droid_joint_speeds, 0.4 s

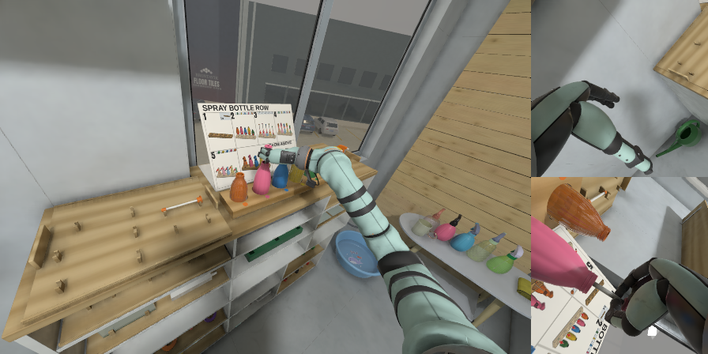R joints 38 60 10 106 96 -51 -78, 642 -333 181, 98 -7 -21, 9 99 9, 0, tips 15 30 90, 16 45 92, 5 36 57. L joints 34 112 34 103 150 -122 74, 411 372 336, 0 0 -100, -100 0 0, 81, tips 13 10 103, 18 -89 104, 3 -90 105. Torso joints 131. Base. Head -31 19. Camera 226 -49 415, 68 -49 -55, -50 -85 15

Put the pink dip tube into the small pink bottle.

[-0.12, -0.09, 0.01, 0.02, -0.03, 0.07, -0.13, 1.00, 0.000, 0.000, 0.000, 0.000, 0.000, 0.000, 0.000, 0.000, 0.000, 0.00, 0.00, 0.00, 0.00, 0.00, 0.00, 0.00, 0.00, 0.000, 0.000, 0.000, 0.000, 0.000, 0.000, 0.000, 0.000, 0.000, 0.000, 0.000, 0.000, 0.000, 0.00, 0.00]
